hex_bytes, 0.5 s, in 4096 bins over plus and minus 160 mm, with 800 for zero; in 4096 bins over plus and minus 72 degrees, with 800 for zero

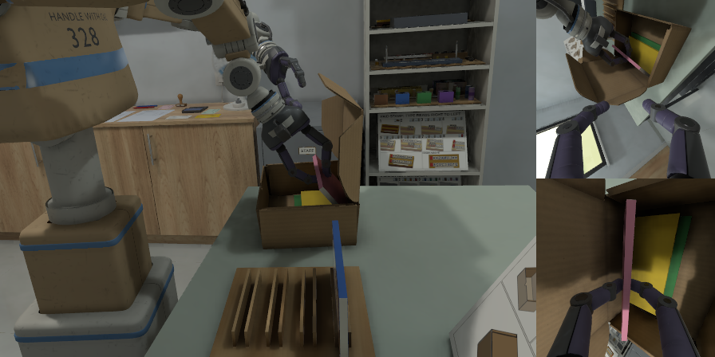R 82 280 797, 57 82 -2, -82 57 3, 2, tips 0 -9 145, 0 9 146. L 58 156 997, 39 50 -77, -13 86 49, 48, tips 0 33 146, 0 -32 146. Base. Camera 1169, -2 33 94, 100 7 0

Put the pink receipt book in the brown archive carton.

800809806800800800D698005F28F3800AD09C08008008008008008009E1800800800800800800800800800
